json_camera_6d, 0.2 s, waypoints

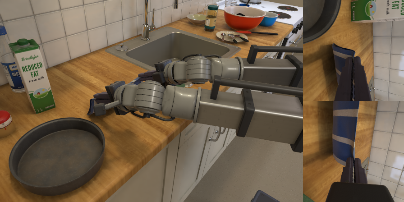R -30 -83 779, -65 -1 76, -31 -91 -27, 2. L -157 -9 674, -65 -1 76, -32 -91 -28, 2. Camera 1398, 3 -80 -59
{"right": {"position": [-0.030, -0.083, 0.779], "rotation": [-0.696, 0.412, -0.588, -0.307, -0.911, -0.275], "gripper": 0.002}, "left": {"position": [-0.157, -0.009, 0.674], "rotation": [-0.693, 0.422, -0.584, -0.316, -0.907, -0.280], "gripper": 0.002}}

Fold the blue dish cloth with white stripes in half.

{"right": {"position": [-0.016, -0.065, 0.772], "rotation": [-0.696, 0.416, -0.585, -0.341, -0.909, -0.241], "gripper": 0.000}, "left": {"position": [-0.142, 0.009, 0.667], "rotation": [-0.693, 0.420, -0.586, -0.343, -0.907, -0.244], "gripper": 0.005}}
